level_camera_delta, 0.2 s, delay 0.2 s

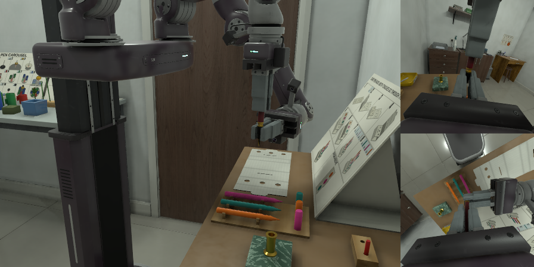R 126 135 652, 0 100 0, 55 0 84, 12. L 127 196 653, -59 0 -80, -80 -1 59, 11. Camera 1170, 0 29 96, 100 0 0

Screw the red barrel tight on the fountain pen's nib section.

R501500499500602499488 L499500500500500500489
